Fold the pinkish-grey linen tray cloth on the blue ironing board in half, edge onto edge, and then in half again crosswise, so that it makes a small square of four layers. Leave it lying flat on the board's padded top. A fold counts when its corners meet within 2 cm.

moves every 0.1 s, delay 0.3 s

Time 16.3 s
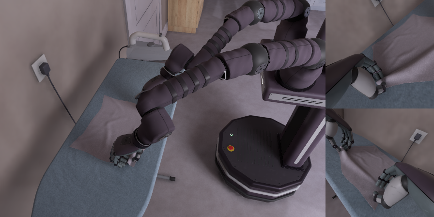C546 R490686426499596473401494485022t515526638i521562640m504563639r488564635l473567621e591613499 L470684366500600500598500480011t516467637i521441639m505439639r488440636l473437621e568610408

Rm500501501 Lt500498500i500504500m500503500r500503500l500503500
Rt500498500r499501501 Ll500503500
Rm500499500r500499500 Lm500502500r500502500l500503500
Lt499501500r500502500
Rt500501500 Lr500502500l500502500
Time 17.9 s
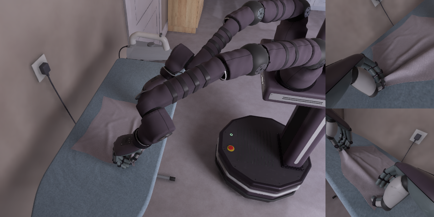C546 R490686426499596473401494485032t515518640i521565641m504565640r488566636l473568621e591614498 L470684366500600500598500480000t515461637i521449639m504452638r488452636l473450621e568610408

L501502501
R501503501t500503500i500499500r500494500l500494500
Rt501510498i500495498m501497499
Rt501516497i500491498m501495499r501495500 L502502501
Rt501515497i500492498r501497500l500498500
R503502501t500508498i500494499m500496499r500496500l500497500
Rt499490503i500503502m500500501r500500501l500501500 L501501501m501507497
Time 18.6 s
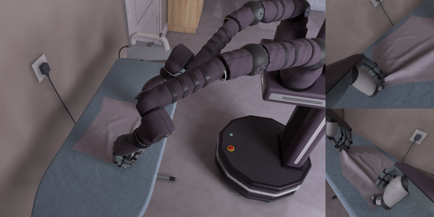C546 R490686426498596473401494484021t516526639i521561639m504563640r487561636l473563621e591614498 L470684366500600500598500480000t515461637i521449640m503452639r488454636l473452621e568611408

Rt499491503i500505502m500502501r500496501l500498500
R503503500t500498501i500502501m500501501l500497500 Li498519492
R503503500t501510498i500496499m500498500r500496500 L502502501
Rt501518495i499491497m500495499 Lt504472487r500501500
Rt502522492i499488495m500493497r500497500l500499500 L502502500
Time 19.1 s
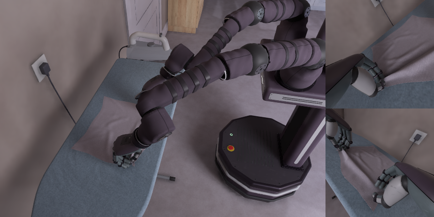C546 R490686426498596473401494484017t515528639i521559640m504561640r488559636l473560621e591614498 L470684366500600500598500480000t515461637i520449640m504452639r488454636l473452621e568610408

Rt501514495i499492497m500495498r500496500l500498500
Rt501506499i500494499m500498500r500495500l500497500
Rt501507498i500492498m500499500 Ll500501500
Rm500498500r500496500l500498500
Rt501506498i499493498m500498500r500496500l500498500
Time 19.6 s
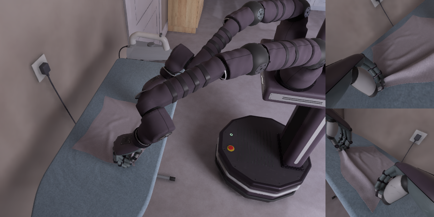C546 R490686425498596473401494484000t516544635i520553638m504553638r488556636l473556621e591614498 L470684366500600500598500480000t514462638i519449640m504452639r488455636l473452621e568610408

Rt501509497i499491497m500497500l500498500 L501501500
Rt503520491i498485494m500495498r500497500l500498500
Rt503522490i498484493m500494498r500497500 Lt505471487
Rt503522490i498483493m500494498r500496500l500498500 L502502500
Ri499482492
Rt504521490i499481492m501494498r500497501l500498500 Li500519491m501508496
Ri498481491m501493497l500498500
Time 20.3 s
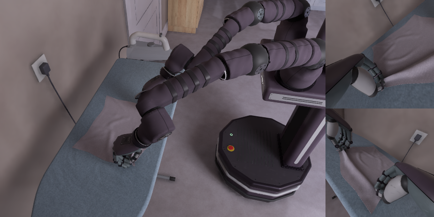C546 R490686425498596473401494484000t515546635i520553640m504550638r488552635l473552621e591614498 L470684366500600500598500480000t514462638i519449640m504452639r488455636l473453621e568610408

Rt504521489i497481491r500498501
Rm500493497l500499500 L502501502r500501500
hold
Rm500493497
Ri496481491r500499500
Rl500499500
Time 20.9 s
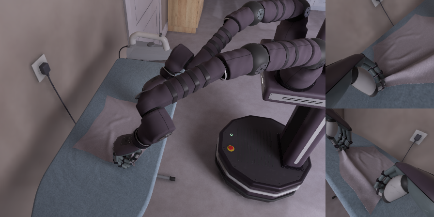C546 R490686425498596473401494484000t515548635i522552640m504549639r488547635l473549621e591614498 L470684366500600500598500480000t515461638i521449640m504452639r488456636l473453621e568610408

Ri498480491
Ri500479490
hold
Rt504521490m501493497r500499501
hold
hold
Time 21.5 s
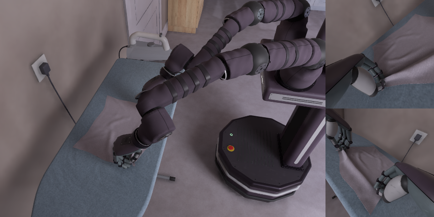C546 R490686425498596473401494484000t514549635i522551641m504548639r488547635l473548621e591614498 L470684366500600500598500480000t515461638i521449640m504452639r488456636l473453621e568610408

Rt504521489i497480490r500498501l500499500
hold
hold
hold
R503504501i501477489
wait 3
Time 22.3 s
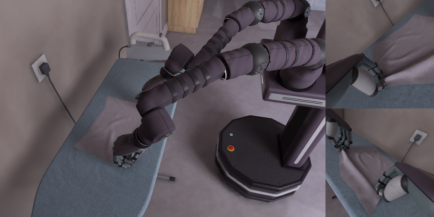C546 R490686425498596473401494484000t514549636i517554642m504549639r488545636l473547621e591614498 L470684366500600500598500480000t515461638i521449640m504452639r488456636l473453621e568610408

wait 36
R504504503 L502501504
R504504506 L502500506
R505504509 L503499509
R505504511 L504498511
R505504513 L504498513
R505504514r499502501 L504498514
R505504516 L504498514
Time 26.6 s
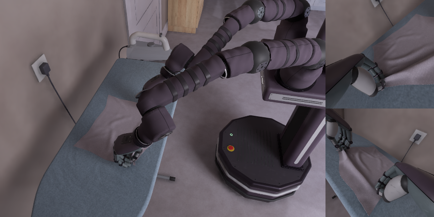C546 R490686427498596473401494484000t514549636i517554642m504549639r488543635l473547621e592612499 L470684367500600500598500480000t515461638i521449640m504452639r488456636l473453621e569608409

R505504517 L505498514
R505504517 L505498515
R506504518 L505498516
R506504518 L504498515
R505504517 L504498515
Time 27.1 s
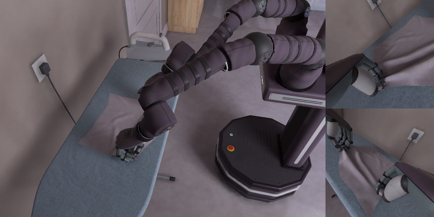C546 R491686431498596472401494484000t514549636i517554642m504548639r488543634l473547621e592606501 L472684373500600500598500480000t515461638i521449640m504452639r488456636l473453621e570602411

R505504516 L503499514
R504504514 L504499512
R504504513 L503498510
R504504511 L503499508
L502499506
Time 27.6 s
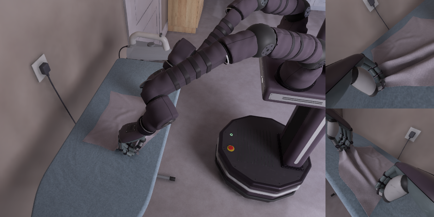C546 R493686437498596472401494484000t514549636i517554642m504548639r488543634l473547621e593600503 L473684378500600500598500480000t515461638i521449640m504452640r488456636l473453621e571597413

hold
hold
hold
hold
hold
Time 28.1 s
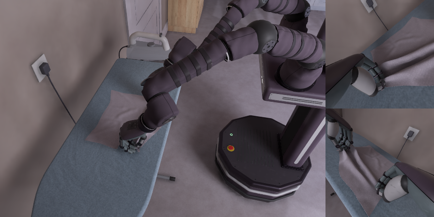C546 R493686440498596472401494484000t514549636i517554642m504548639r488543634l473547621e594597504 L473684381500600500598500480000t515461638i521449640m504452640r488456636l473453621e572594414

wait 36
R502499503
R502495503
R502492502502502499500t503509495i502485492m500499498r499506502l499506501
R502488501503503499500t502486502i502501497m500509500r499515502l499514501
R503487499505504499500t501471504i502513499m500512500r500518500l500518500
R503487498506505499500t501469505i501514500r501512499l501512499
R504489498507505499500m500511502r501511499l501508499
R505492498508506499500t500493500l500506500
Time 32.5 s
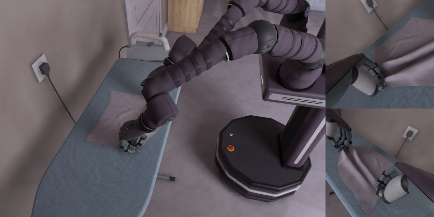C546 R494684440499597475401496486000t515543636i520554640m504553639r487554637l472557621e594597504 L473684381500600500598500480000t515461638i521449640m504452640r488456636l473453621e572594414

R507495498508506499500r500504500
R507497498508506499500
R507500498508506499500
R507503498508506499500
R506506498508506499500
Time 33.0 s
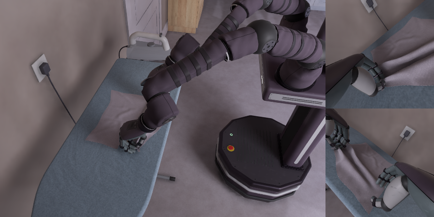C546 R495681440499599485400498494035t515517639i521567641m504567641r488568636l473570621e597597500 L473684381500600500598500480000t515461638i521449640m504452640r488456636l473453621e572594414

R505507499508506499500
R504510499507506499500
R504510499506505499500
R503508500504503499500
hold
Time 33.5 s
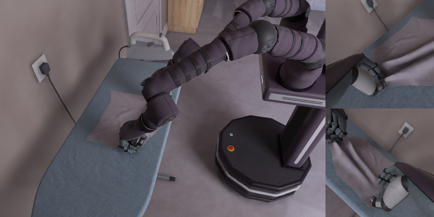C546 R497683440500600496400500503035t515517639i521567641m504567641r488568636l473571621e598602494 L473684381500600500598500480000t515461638i521449640m504452640r488456636l473453621e572594414

hold
hold
hold
hold
hold
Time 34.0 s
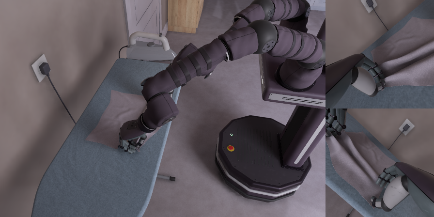C546 R498686439501600501400501506035t515517639i521567641m504567641r488568636l473571621e598608492 L473684381500600500598500480000t515461638i521449640m504452640r488456636l473453621e572594414

R502501501
R502502501
R502504501
R501504501
R502504501
R502504501m500501500
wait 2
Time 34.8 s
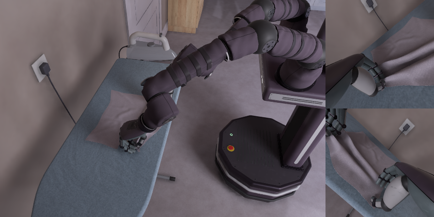C546 R497687439501600501400500506035t515516639i521567640m504567640r488568636l473571621e598608492 L473684381500600500598500480000t515461638i521449640m504452640r488456636l473453621e572594414

Ri500501501
Rt500504500i500499500m501500500r500494500l500494500
Rt501511498i500495499m500498499
Rt501519497i500492498m500495499
Ri500492498r500498500l500498500
Rt502520495i499488497m500492499r500497500l500497500
Rt501511497i499491498m500493499r500495500l500495500
Rm500494500r500495500l500495500
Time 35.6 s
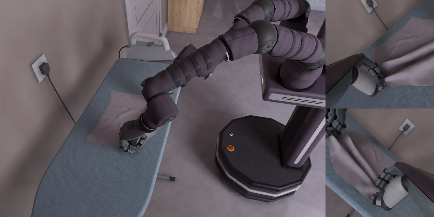C546 R497687439500600500400500506017t516530637i521561639m504564639r488562636l473565621e598609492 L473684381500600500598500480000t515461638i521449640m504452640r488456636l473453621e572594414

Rt499499501i500497501r500495500l500495500
R503502502t499496502i500499501m500498501r500496500l500496500
R503503502t499494502i500499501m500499501r500496500l500497500
Rt499494502i500500501m500499501l500497500
Rt499495502i501501501
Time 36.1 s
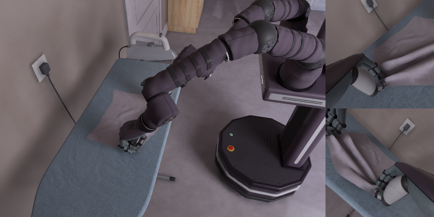C546 R497687439501600501400500506000t517540635i520554638m504556638r488556636l473558621e598609492 L473684381500600500598500480000t515461638i521449640m504452640r488456636l473453621e572594414

R503504501t500496502m500500501l500499500
Rt500494502i500503501m500501501r500502500l500503500
Rt499496501i500502501r499500500l500500499
R503504501t500501500i500500501m500500501r500499500l500499500
Rt500507498i500496499m500498499
Rt501514495i499492497m500496498
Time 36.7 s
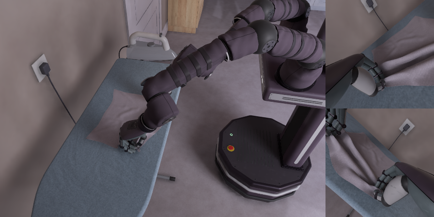C546 R497687439500600500400500506004t516535638i521554639m504555639r488553636l473555621e598609492 L473684381500600500598500480000t515461638i521449640m504452640r488456636l473453621e572594414

Rt502523491i499487495m500493498r500499500l500499500
R503503502t503524490i499486494m500493498
Rt503524489
Rt503525489i498484494m501494498r500498500l500498500
hold
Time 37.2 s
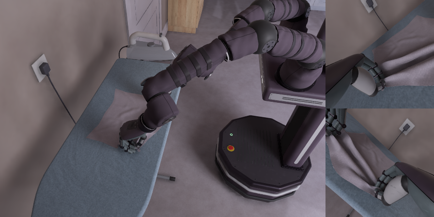C546 R497687439500600500400500506000t516540637i521552639m504552638r488551636l473554621e598609492 L473684381500600500598500480000t515461638i521449640m504452640r488456636l473453621e572594414

Rm500494497r500498500
Rt503526488i499482493m500493497l500499500
Rr500499500l500499500
Rl500499500
Rt503527487r500499500l500499500
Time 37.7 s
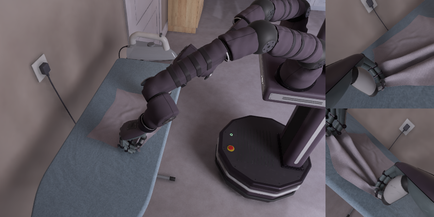C546 R497687439500600500400500506000t516540637i520553639m504551639r488549636l473552621e598608492 L473684381500600500598500480000t515461638i521449640m504452640r488456636l473453621e572594414

Rm500493497
hold
hold
Ri498482492r500499500l500499500
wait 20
R503501501 L501496501
R503497501 L501493501
R502493502 L502489501500500501500
R502488502 L503486501
R502483503500500501500i498481492 L503482502
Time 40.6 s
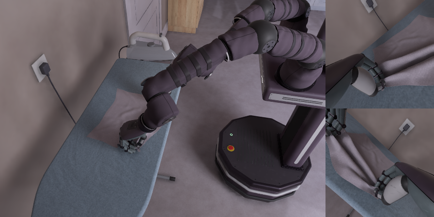C546 R497687439500600500400500506000t516540637i521552640m503549639r488547636l473549621e598608492 L473684381500600500598500480000t515461638i521449640m504452640r488456636l473453621e572594414

R502480503t503527487 L503481503
R502478504 L504478503500500501500
R502476505500500501500m501493497r500499500l500499500 L504476503
R503475505i496480491 L505474504
R503472505500500501500 L505472504500500501500
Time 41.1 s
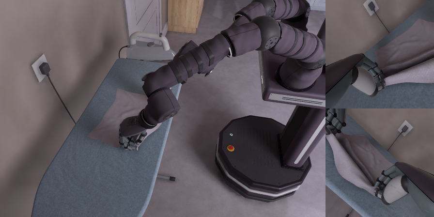C546 R498683440500600501400500506000t516541637i523553641m503549639r488547636l473549621e599606492 L474679381499600500598501480000t515461638i521449640m504452640r488456636l473453621e573591415

R503470506500500501500 L506471505
R503468506t503527488 L506468505500500501500
R504467508501500502500 L507467506501500501500
R504466508 L508466507
R505465509t503527487i498478490m501491496r500499500l500499500 L509465508501500502500
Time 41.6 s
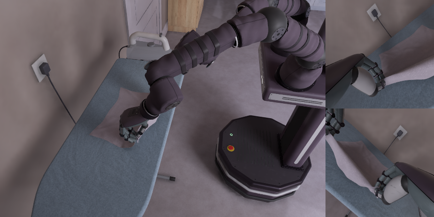C546 R498673441499600500400499506000t515542637i521553641m504549639r488546636l473548621e600599494 L475669382498600500598502480000t515461638i521449640m504452640r488456636l473453621e577585416

R506465511500500501500 L509464509
R507464512500500502500 L510463510500500502500
R508464513 L511464511
R508464514 L511464513500499501500
R509464515500500501500 L512465514500499502500
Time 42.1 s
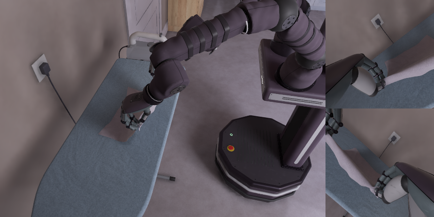C546 R499659445497600501400497506000t515542638i520554641m504549640r488545636l473547621e603591497 L477655385496600501598504480000t515461638i521449640m504452640r488456636l473453621e582577418

R509465516500499502500 L512466515
R510466517 L513466516500500502500
R510467518500500502500 L514467517
R510469519500500502500 L515469518501500501500
R510471519 L515471518501500501500
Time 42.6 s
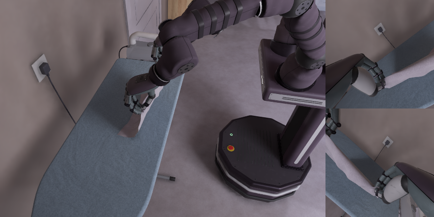C546 R501645450495600501400495506000t515542638i520554641m504549640r488545636l473547621e608580502 L481641390493600501598507481000t515461638i521449640m504452640r488456636l473453621e590568421

R510474520 L514473519501500502500
R510476521501500501500 L514474520
R510477522501500502500 L514476520
R510478522 L514478520500500501500
R510480523500500502500 L513481521500500501500
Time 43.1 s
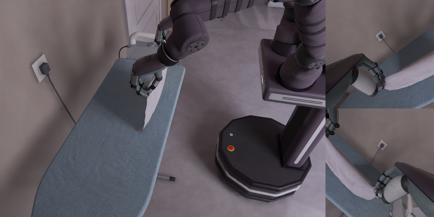C546 R504633457492600501400492505000t515542638i520554641m504549640r488545636l473547621e613571508 L487629397491600502598509481000t515461638i521449640m504452640r488456636l473453621e599560423

R510483523 L512483521500500502500
R509485522500500501500 L512485521
R509487522500500501500 L512487521
R508489521 L511489521500500501500
R507490521500500502500 L510490520
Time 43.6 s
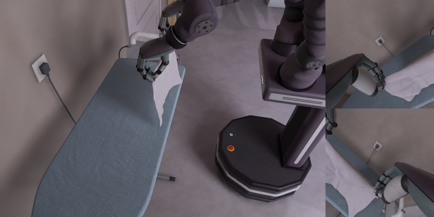C546 R508624466490599502401490505000t515542638i520554641m504549640r488545636l473547621e619563514 L491620405489599502598511481000t515461638i521449640m504452640r488456636l473453621e608555424

R507492520 L510492520501500501500
R507494520 L509493518501500502500
R506495519500500501500 L508495517
R506496517 L508496516
R505497516 L507497515
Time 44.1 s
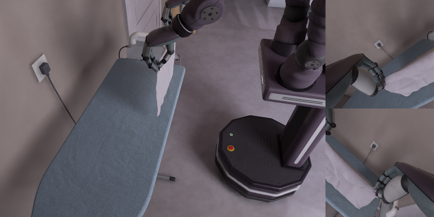C546 R510620474488599502401488505000t515542638i520554641m504549640r488545636l473547621e624558520 L495616413488599502598512482000t515461638i521449640m504452640r488456636l473453621e615552425

R505498514 L506497514500500501500
R504498513500500501500 L506498512
R504498511 L505498511
R504499509 L504498508
L503498505
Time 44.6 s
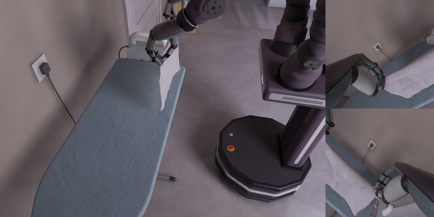C546 R512619481488599501401487505000t515542638i520554641m504549640r488545636l473547621e627554525 L498615420486599503597514482000t515461638i521449640m504452640r488456636l473453621e621551424

R502499503
hold
hold
hold
hold
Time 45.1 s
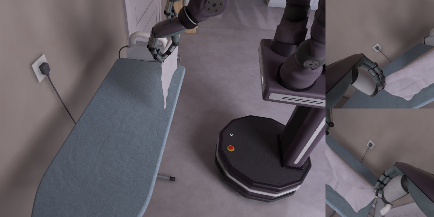C546 R513619484487599502401487505000t515542638i520554641m504549640r488545636l473547621e628554526 L499615422486599503597515482000t515461638i521449640m504452640r488456636l473453621e622551424

hold
hold
hold
hold
hold
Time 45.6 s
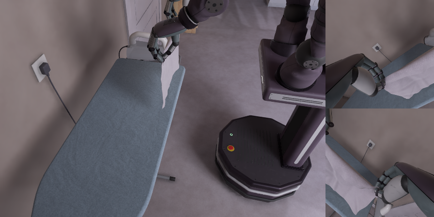C546 R513619484487599502401487505000t515542638i520554641m504549640r488545636l473547621e628554526 L499615422486599503597515482000t515461638i521449640m504452640r488456636l473453621e622551424

hold
hold
hold
hold
hold
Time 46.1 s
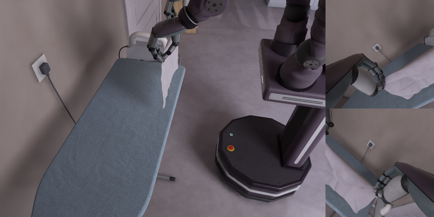C546 R513619484487599502401487505000t515542638i520554641m504549640r488545636l473547621e628554526 L499615422486599503597515482000t515461638i521449640m504452640r488456636l473453621e622551424

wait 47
R501500501 L501500501
R501502501 L501502501
R501504501 L501504501
R501506501 L501505501
R500506502 L500506501
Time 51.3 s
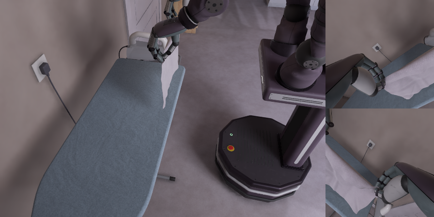C546 R513619484487599502401487505000t515542638i520554641m504549640r488545636l473547621e628554526 L499615422486599503597515482000t515461638i521449640m504452640r488456636l473453621e622551424

R499507502 L499507501
R499508502 L499508502
R498508502 L498508502
R498509502 L498509502
R497509502 L497509502
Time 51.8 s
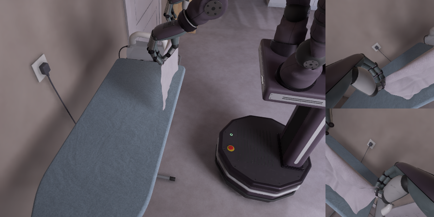C546 R512621484487599502401487505000t515542638i520554641m504549640r488545636l473547621e628554525 L498618422486599503597515482000t515461638i521449640m504452640r488456636l473453621e621551424

R496510503 L496510502
R496511503 L496510502
R495511502 L495511502
R494512502e491505499 L494512503
R492512503 L492512503
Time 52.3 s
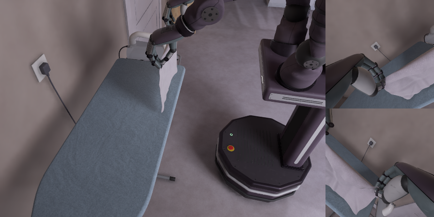C546 R511625484487599502401487505000t515542638i520554641m504549640r488545636l473547621e626555524 L496622423486599503597515482000t515461638i521449640m504452640r488456636l473453621e618551425

R491513503 L491512503
R490513503 L490513503
R489513503 L489514503
R488514504 L487514504
R487515505 L486515505
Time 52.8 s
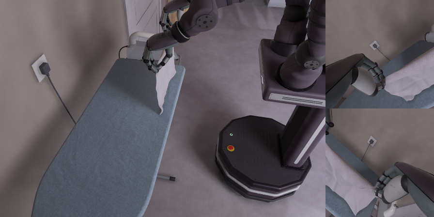C546 R507631485487599502401487505000t515542638i520554641m504549640r488545636l473547621e622558523 L493628424486599503597514482000t515461638i521449640m504452640r488456636l473453621e613553427

R486515505 L485515504
R485516506 L485516505
R484516506 L484517505
R483517505 L483517504
R482517505 L482517505
